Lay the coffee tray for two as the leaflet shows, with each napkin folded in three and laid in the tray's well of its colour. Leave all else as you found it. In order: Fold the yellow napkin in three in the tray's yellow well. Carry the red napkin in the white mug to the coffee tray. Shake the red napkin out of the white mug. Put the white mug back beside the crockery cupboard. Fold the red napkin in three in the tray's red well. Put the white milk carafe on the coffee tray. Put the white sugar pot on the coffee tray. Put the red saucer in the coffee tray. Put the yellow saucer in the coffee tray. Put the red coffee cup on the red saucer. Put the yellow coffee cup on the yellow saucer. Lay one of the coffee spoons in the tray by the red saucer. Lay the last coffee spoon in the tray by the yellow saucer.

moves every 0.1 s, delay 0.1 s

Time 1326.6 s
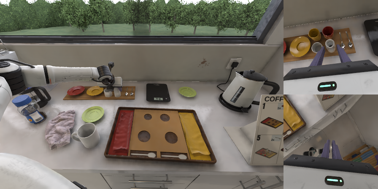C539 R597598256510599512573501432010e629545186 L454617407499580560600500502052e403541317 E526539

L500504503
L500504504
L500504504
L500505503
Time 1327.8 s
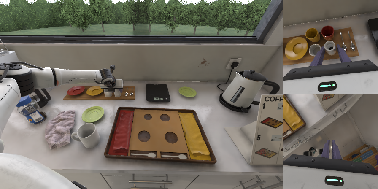C539 R597598256510599512573501432010e629545186 L454623412498580560600500502052e407543319 E526539

L500505503
L499504503
L500503503
L501502502
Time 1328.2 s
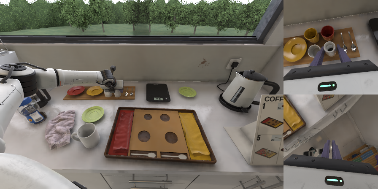C539 R597598256510599512573501432010e629545186 L454625413499580560600500502052e408544320 E526539

hold
L500500500
hold
L500500500500500500494
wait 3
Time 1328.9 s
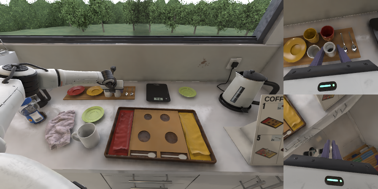C539 R597598256510599512573501432010e629545186 L454625414499580560600500502052e408544320 E526539

hold
L500500500500500500494
hold
L500500500500500500494
